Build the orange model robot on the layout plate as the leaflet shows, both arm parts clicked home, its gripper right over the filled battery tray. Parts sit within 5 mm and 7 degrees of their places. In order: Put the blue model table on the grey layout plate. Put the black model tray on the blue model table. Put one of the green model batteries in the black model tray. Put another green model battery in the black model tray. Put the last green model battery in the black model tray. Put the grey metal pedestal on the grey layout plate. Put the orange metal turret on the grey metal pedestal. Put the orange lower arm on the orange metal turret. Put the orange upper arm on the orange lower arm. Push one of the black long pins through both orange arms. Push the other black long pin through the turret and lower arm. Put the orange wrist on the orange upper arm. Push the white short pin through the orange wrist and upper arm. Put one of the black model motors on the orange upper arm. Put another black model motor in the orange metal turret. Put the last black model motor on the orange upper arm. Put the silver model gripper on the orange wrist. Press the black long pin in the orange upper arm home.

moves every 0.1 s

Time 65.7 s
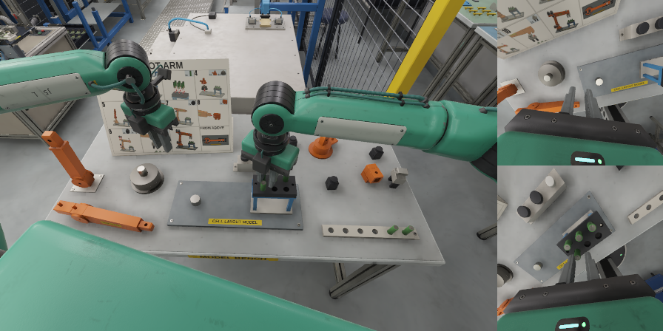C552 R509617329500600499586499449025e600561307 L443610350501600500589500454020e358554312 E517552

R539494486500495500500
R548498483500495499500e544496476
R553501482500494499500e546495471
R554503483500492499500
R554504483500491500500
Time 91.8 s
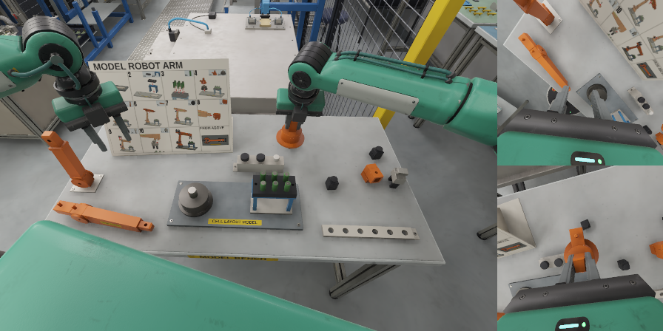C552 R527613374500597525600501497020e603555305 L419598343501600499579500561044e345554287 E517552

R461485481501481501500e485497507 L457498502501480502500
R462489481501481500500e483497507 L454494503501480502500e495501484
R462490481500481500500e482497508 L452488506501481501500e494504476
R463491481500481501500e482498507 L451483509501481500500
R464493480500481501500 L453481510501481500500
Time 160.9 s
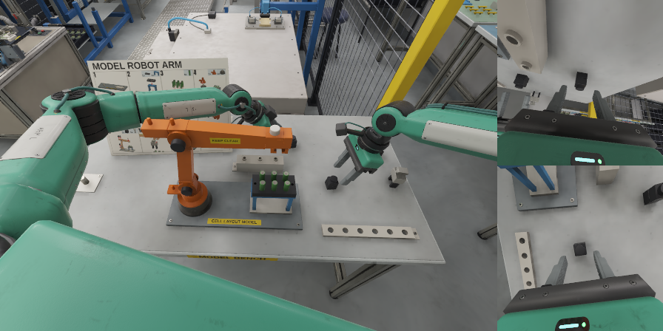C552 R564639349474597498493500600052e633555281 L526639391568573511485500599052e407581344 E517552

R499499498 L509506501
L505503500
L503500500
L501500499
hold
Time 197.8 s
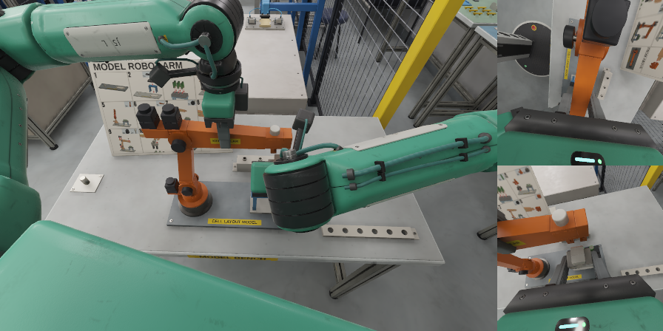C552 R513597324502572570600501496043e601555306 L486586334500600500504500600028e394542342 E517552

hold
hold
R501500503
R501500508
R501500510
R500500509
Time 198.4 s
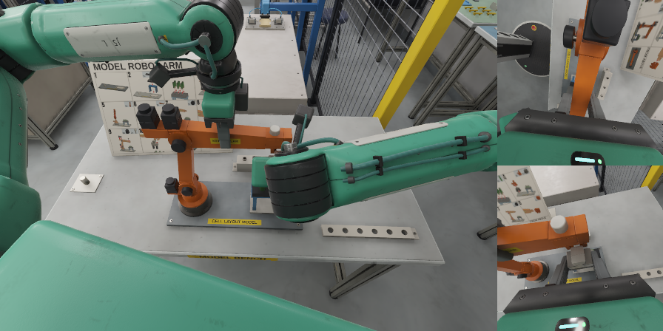C552 R513597327502572570600501496043e602555305 L486586334500600500504500600028e394542342 E517552

R500499506
R500499503
hold
hold
R500499499
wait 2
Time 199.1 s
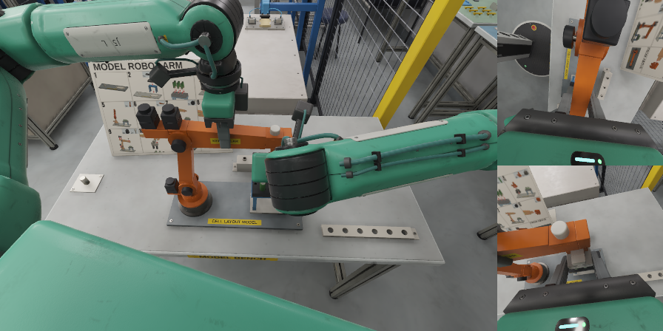C552 R513597329502572570600501496043e603555305 L486586334500600500504500600028e394542342 E517552

R500499504
R501499508
R501499510
R501499509
R500499507
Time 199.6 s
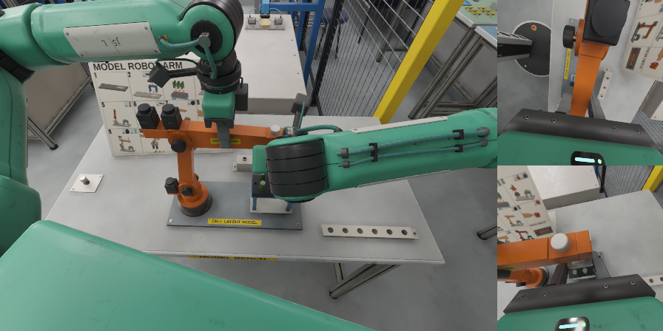C552 R513597334502572570600501496043e604555305 L486586334500600500504500600028e394542342 E517552

R500500503e502497499
hold
hold
hold
R501500499500500500515
hold
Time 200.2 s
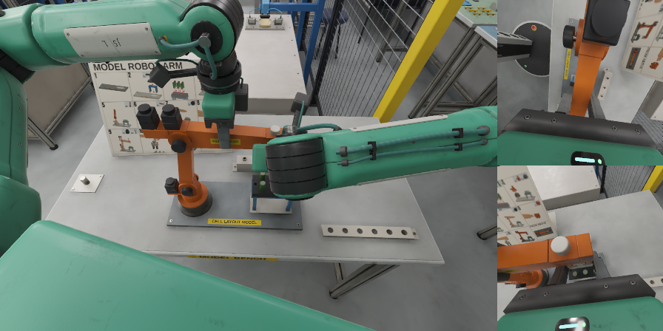C552 R513597334502571570600501496044e604554305 L486586334500600500504500600028e394542342 E517552

R500499499
hold
R500496496
R500490490
R499482482
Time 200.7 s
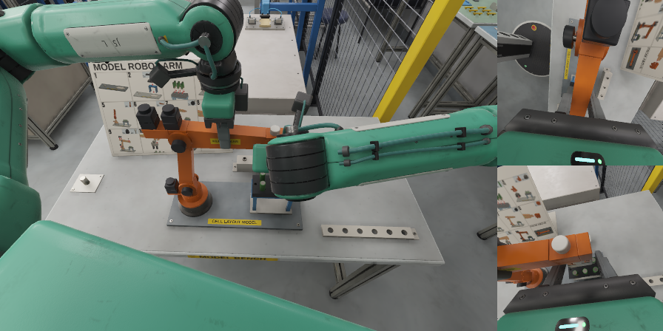C552 R513596333502572570600500496058e604553305 L486586334500600500504500600028e394542341 E517552

R499476476
R499474474e496479501
R499476477e495468499
R499481482e497468498 L499499499500500500522
R500486487e500475497
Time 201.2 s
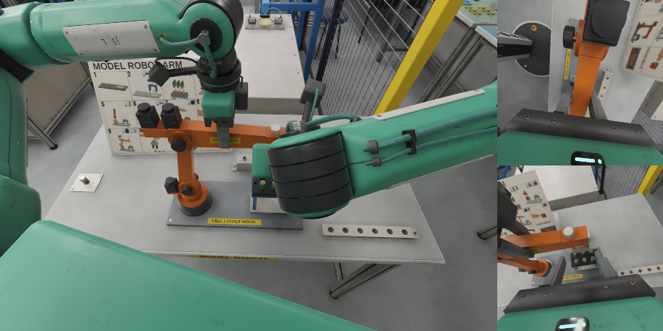C552 R513584321502571570600501496058e601540305 L485586334500600500504500600042e394542342 E517552

R501491491e499479496 L500494499
R501495494e500483496 L501485498
R501496496e501489497 L502473498
L502464499
L501460499
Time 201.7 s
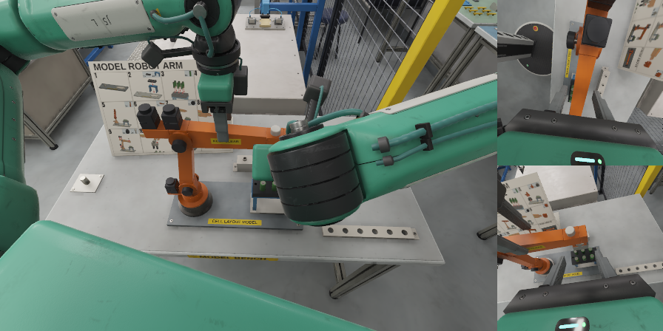C552 R513581319502571570600500496058e601533304 L486576334500600500504500600050e395538341 E517552

L500464498
L500470498
L500479498
L501486499e501490498
L501492499e500489497
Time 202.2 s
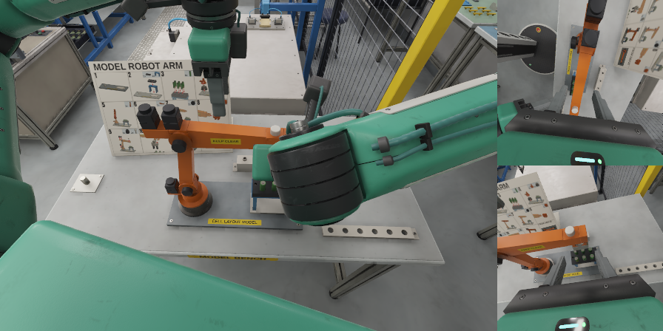C552 R513581319502571570600500496058e601533304 L485562334500600500504500600050e396531340 E517552

L501495498e500493498
Le500497499
hold
hold
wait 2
L501499498
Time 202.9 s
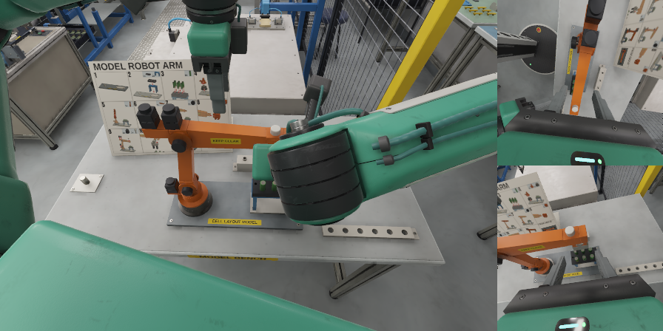C552 R513581319502571570600500496058e601533304 L485561334500600500504500600050e396528339 E517552

L502499498
hold
hold
hold
R490499497500500503460
R479499496500500507460
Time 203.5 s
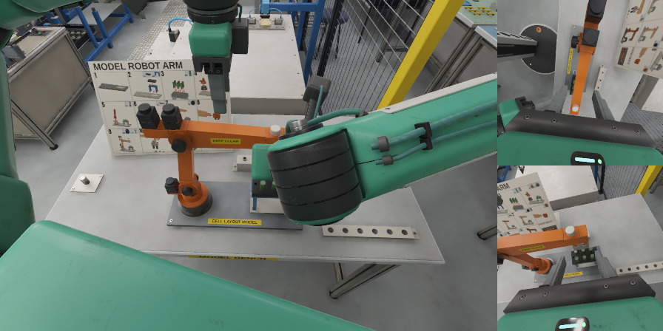C552 R511581319501572570600502496054e599533304 L486561334500600500504500600050e396528339 E517552

R466500496498500511460
R457503497495500514467e478518513
R450508497492500514500e471520514
R448511497491500514500e468523513
R447510495493499513500
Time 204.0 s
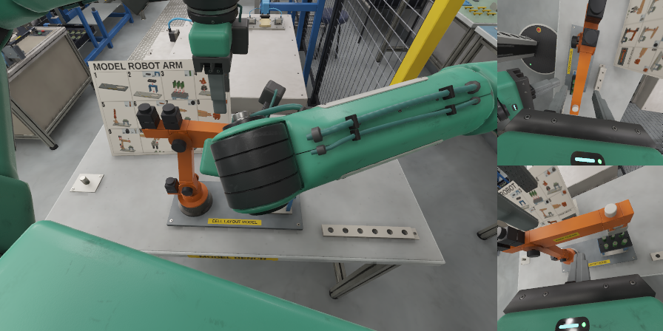C552 R488584318484577562597524494000e585542311 L486561334500600500504500600050e396528339 E517552

R448505493497499513500
R451500493502500513500
R457496494505501512500
R469495497507501510500e477503503
R481495501507500508500
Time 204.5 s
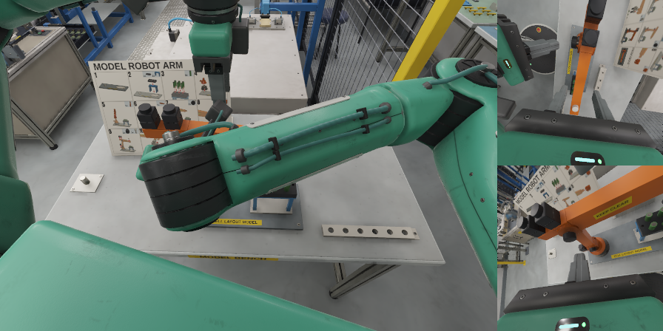C552 R465585316469570564590544495000e567549315 L486561334500600500504500600050e397528339 E517552

R492496504506500506500
R498498506504500504500
R501499505
R501499503
R500498501
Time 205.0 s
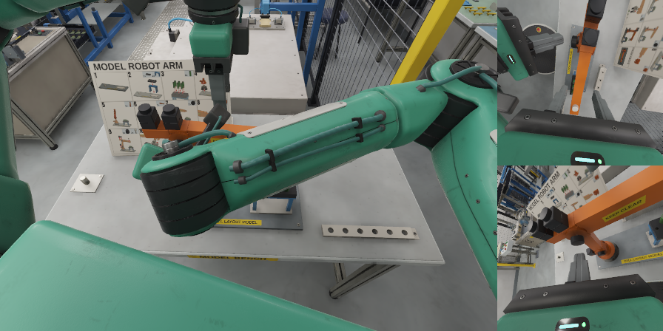C552 R462584319465564568587550497000e567550315 L486561334500600500504500600050e396528339 E517552

hold
hold
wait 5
R502500503
R503500508500500501500
R503500509
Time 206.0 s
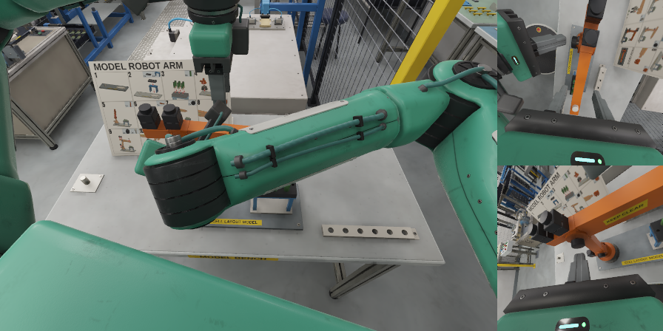C552 R463584321465564568587550497000e569551315 L486561334500600500504500600050e397528339 E517552

R502499507
R501499505
R501499503
R501499502
R501499502
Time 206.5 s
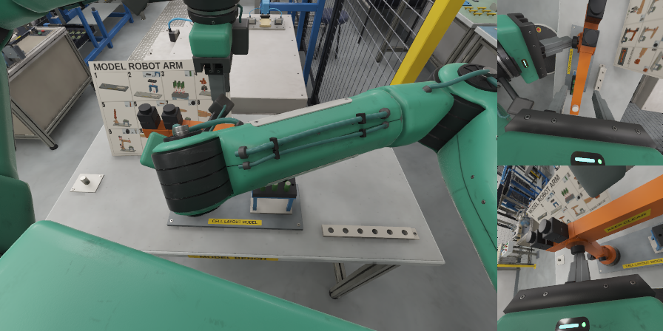C552 R463584324465564568586550497000e570551315 L486561334500600500504500600050e397528339 E517552

R500499502
R500499501
R500499498
R501499497
R501499496
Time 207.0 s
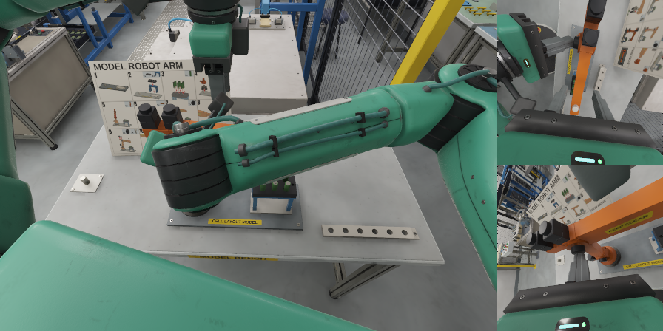C552 R463584325465564568586550497000e570551315 L486561334500600500504500600050e397528339 E517552

R501499495
R500499495
R500499494
R501498490e499496500
R501497485500500500540
